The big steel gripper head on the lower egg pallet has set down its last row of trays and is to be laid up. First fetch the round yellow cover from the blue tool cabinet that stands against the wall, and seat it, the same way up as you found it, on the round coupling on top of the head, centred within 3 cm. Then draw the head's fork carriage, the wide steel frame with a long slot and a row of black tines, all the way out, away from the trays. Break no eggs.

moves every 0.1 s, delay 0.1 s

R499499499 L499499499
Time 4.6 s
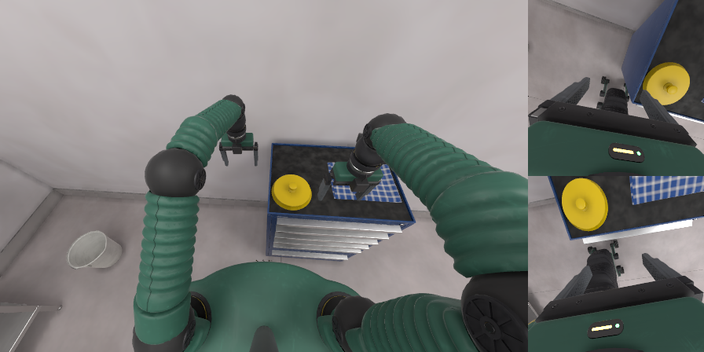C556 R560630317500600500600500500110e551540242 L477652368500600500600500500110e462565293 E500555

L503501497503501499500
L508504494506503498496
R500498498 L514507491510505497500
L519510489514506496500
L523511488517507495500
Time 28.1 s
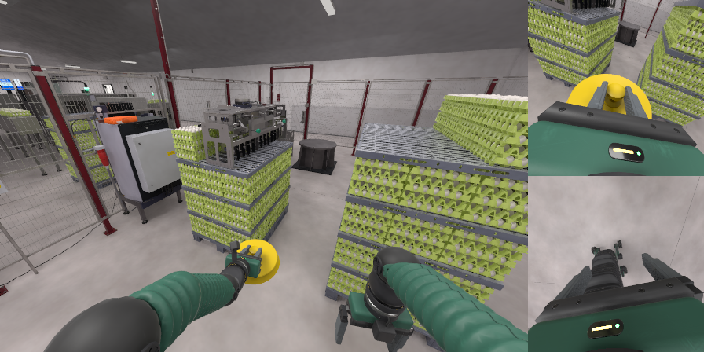C526 R562642307500600500598500483110e550552236 L492643382524542588597500474036e461558273 E510525

B560531485
B562532484
B563532484
B564533484
B564533483
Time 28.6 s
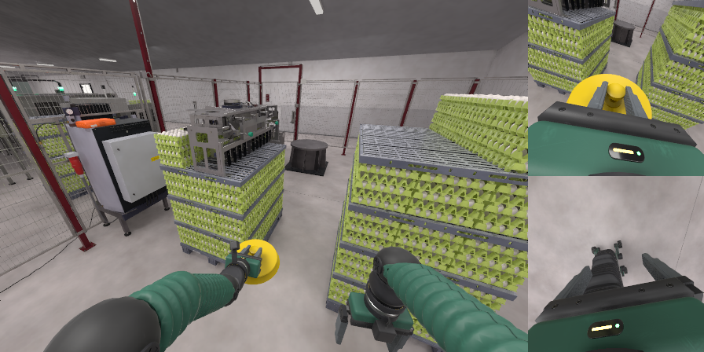C526 R562642307500600500598500483110e551552236 L492643382524542588597500474036e461558274 E510525

B564533483
B564533484
B564533484
B564533483
B564533483
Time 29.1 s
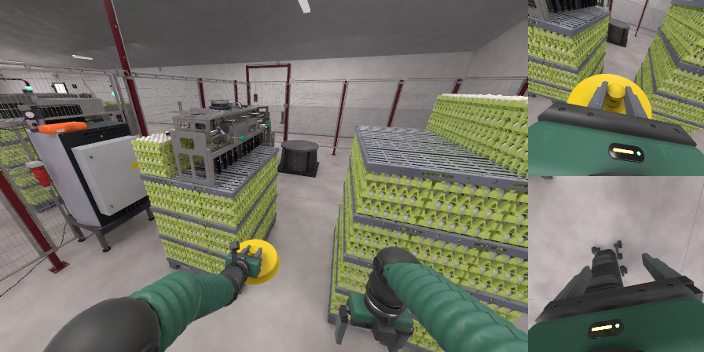C526 R562642307500600500598500483110e552552232 L492643382524542588597500474036e462558269 E510525

B563532484
B561532485
B559531485
B558530485
B556529485
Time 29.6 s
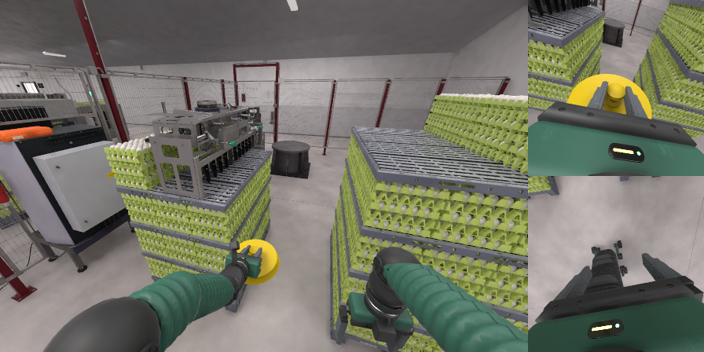C526 R562642307500600500598500483110e552552231 L492643382524542587597500474036e462558269 E510525

B554528486
B552527487
B549525488
B546524488
B543523489
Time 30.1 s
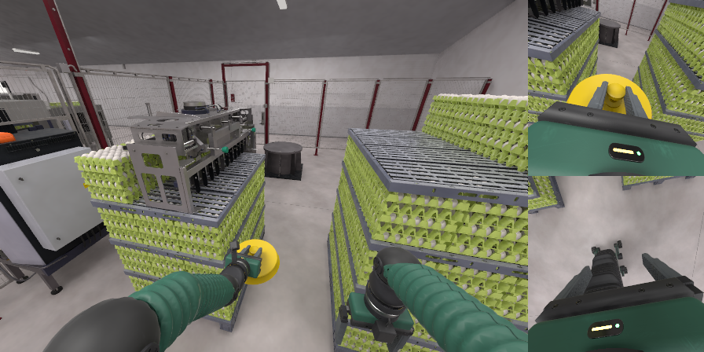C526 R562642306500600500598500483110e552552234 L492643382524542587597500474036e462558271 E510525

B540521490
B537519490
B534517491
B530516492
B526514493
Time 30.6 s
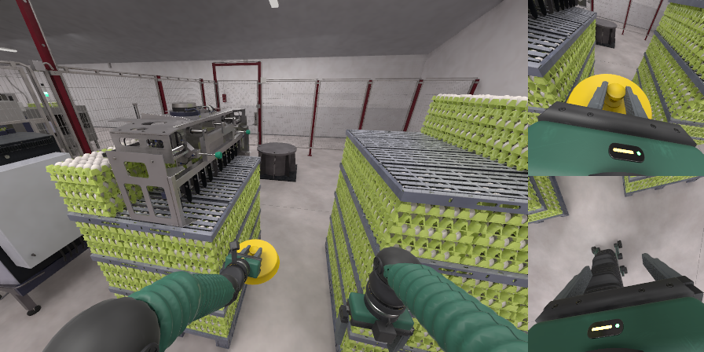C526 R562642306500600500598500483110e552552231 L492643382524542587597500474036e463558269 E510525

B522512494
B519510495
B515508497
B511505498
B507503498
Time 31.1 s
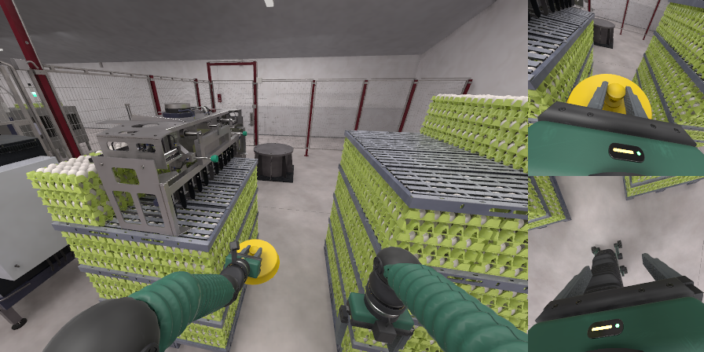C526 R562642306500600500598500483110e552552231 L492643382524542587597500474036e462558268 E510525

hold
hold
hold
hold
hold
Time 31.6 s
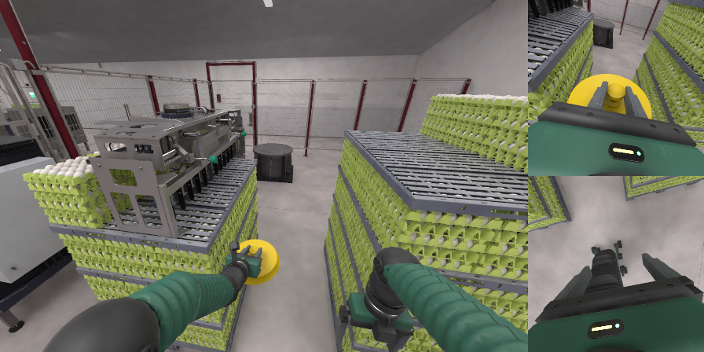C526 R562642307500600500598500483110e552552232 L492643382524542588597500474036e462558269 E510525

hold
hold
hold
hold
R500497498 L500497498
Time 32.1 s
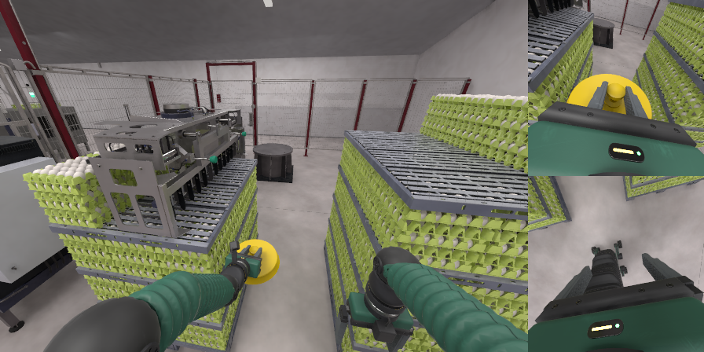C526 R562642307500600500598500483110e552552232 L492643382524542588597500474036e462558269 E510525

R500494499e500495501 L500493499e500496501
R500488499e500489502 L500488499e500489501
R499483499e500483502 L499482499e500483501
R499478498e500480501 L499477498e500480500
R499473498e500479500 L500472498e499478498
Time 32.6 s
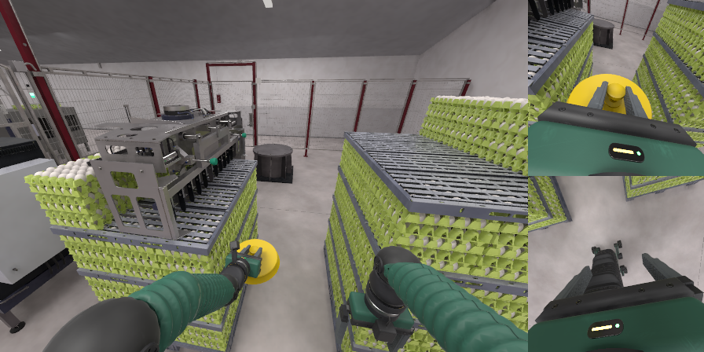C526 R562642307500600500598500483110e552551232 L492643382524542588596500474036e462557269 E510525

R500473498e500479500 L500473498e500478498
R500475498e500479501 L500474498e500479499
R500477499e500479501 L500476499e500479500
R499479499e500479502 L499479499e500480502
R499479499e500479502 L499479499e501480502
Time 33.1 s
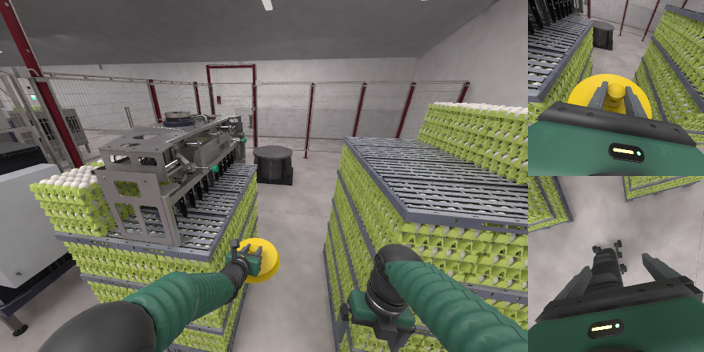C526 R562640307500600500598500483110e552552232 L492641382524542588597500474036e461557268 E510525

R500477499e500479502 L500477499e500479501
R500476499e500479501 L500476498e500479500
R500478498e500479502 L500478498e500480501
R500479498e500479502 L500478498e501480502
R500478499e500479501 L499476499e500479501
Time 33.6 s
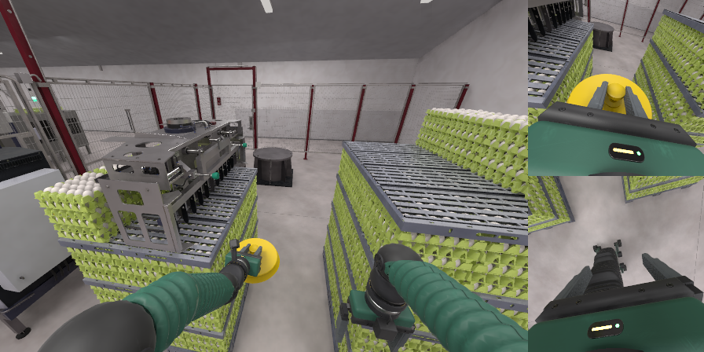C526 R562640307500600500598500483110e552552232 L492641382524542588596500474036e461558268 E510525

R499478499e500479502 L500477499e500479501
R499478498e500479501 L500478499e500480501
R500478498e500479501 L500478498e501480501
R500478498e500479502 L499477498e500479501
R500479499e500479502 L500478498e500479502
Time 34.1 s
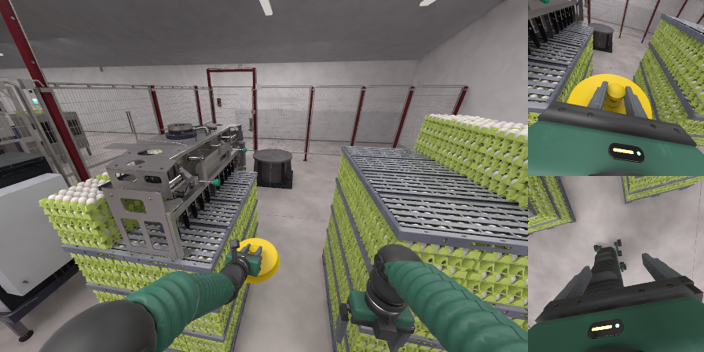C526 R562641307500600500598500483110e552552231 L492641382524542588597500474036e462558268 E510525

R500483499e500479503 L500482498e501481505
R500488498e500484503 L500488499e502486505
hold
hold
hold
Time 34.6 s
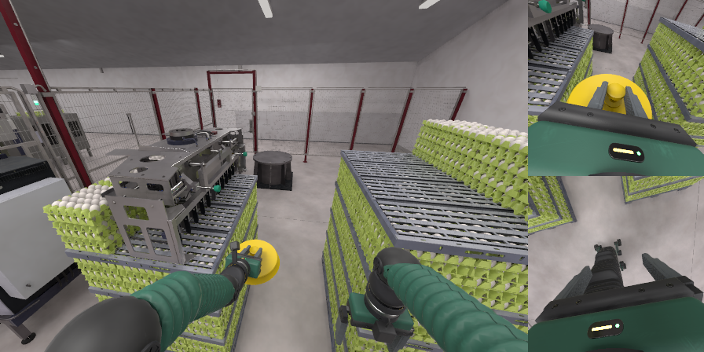C526 R562643307500600500598500483110e552552232 L492643382524542588596500474036e462558270 E510525

L499497498
hold
hold
B501500500
B504500500
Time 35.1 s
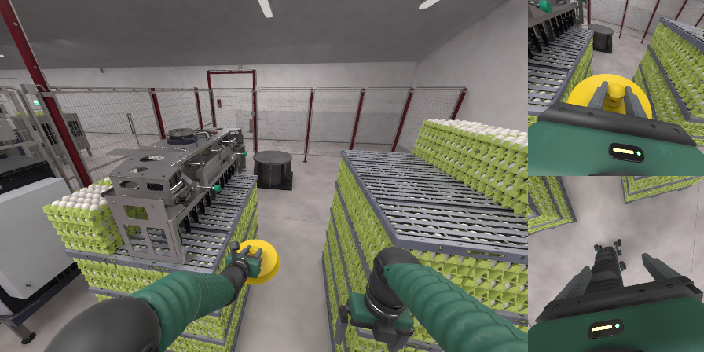C526 R562642307500600500598500483110e552552232 L492643382524542588597500474036e462558269 E510525

L500498499 B508500500
B511501500
B515501500
B520501500
B524501500
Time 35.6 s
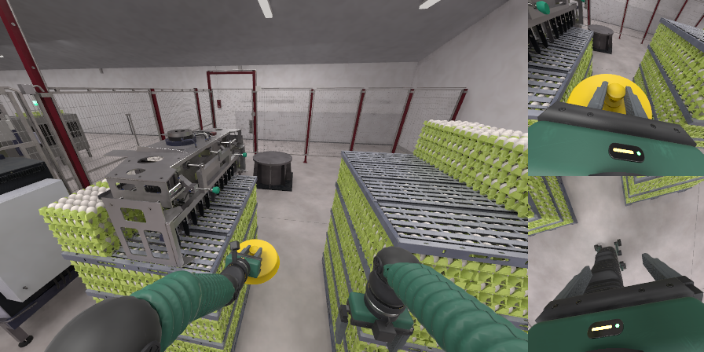C526 R562642307500600500598500483110e552553233 L492643383524542588597500474036e462558271 E510525

B527501501
B531501501
B535502500
B539502500
B542502501
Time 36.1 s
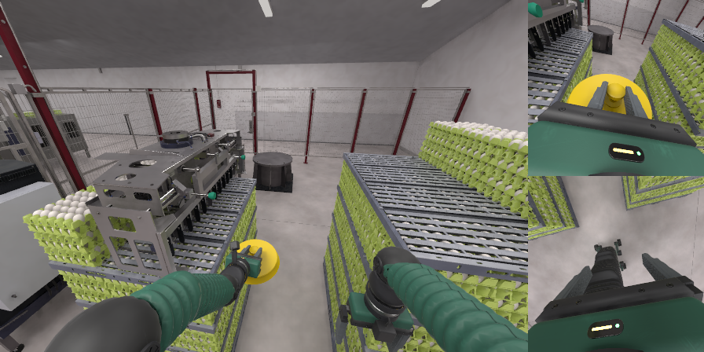C526 R562642307500600500598500483110e552552233 L492643383524542588597500474036e462558271 E510525

R499499501 B545502501
B548502500
B551502500
B553502501
B556503501
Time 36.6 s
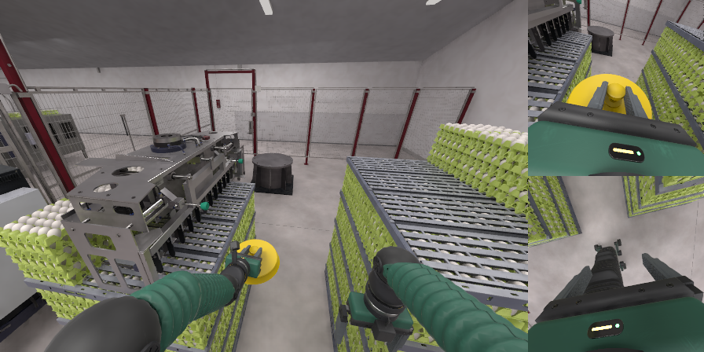C526 R562642307500600500598500483110e552552233 L492643383524542588597500474036e462558270 E510525

B559503501
B562503500
B564503500
B565503501
B567503501
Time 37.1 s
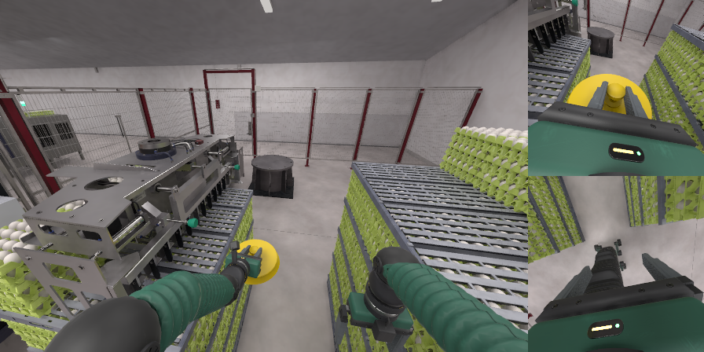C526 R562642307500600500598500483110e551552229 L492643383524542588597500474036e461558266 E510525

B569503501
B570503501
B570503501
B571503501
B573503500
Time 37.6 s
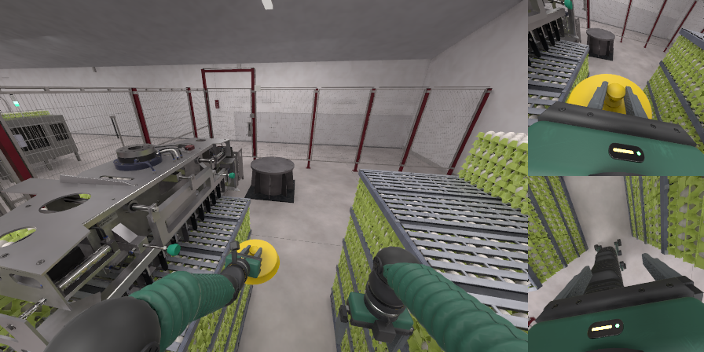C526 R562642307500600500598500483110e552552232 L492643382524542588597500474036e462558269 E510525

B573503500
B573504501
B573504501
B573503501
B573503501
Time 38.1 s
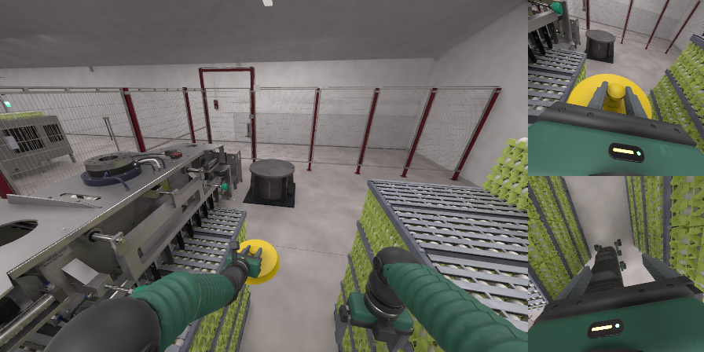C526 R562642307500600500598500483110e551552228 L492643382524542588597500474036e461558265 E510525

B572503501
B571503501
B570503501
B569504500
B567503500
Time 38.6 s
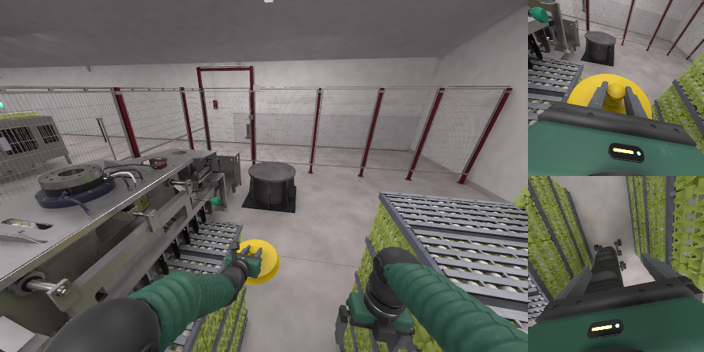C526 R562642307500600500598500483110e551552228 L492643382524542588597500474036e461558265 E510525

B565503501
B563503501
B561503501
B559503501
B557503501
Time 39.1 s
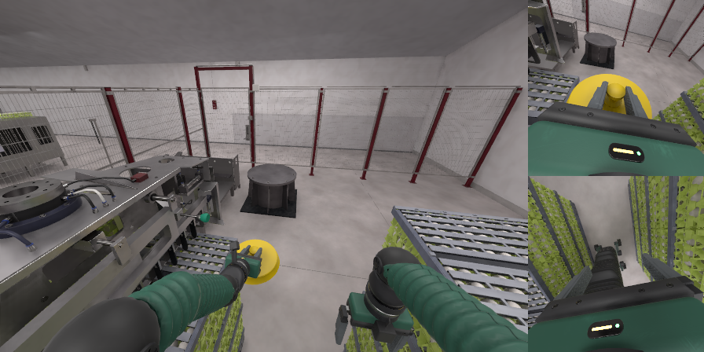C526 R562642307500600500598500483110e551552228 L492643382524542588597500474036e461558265 E510525

B554502500
B551502500
B548502501
B545502501
B541502500
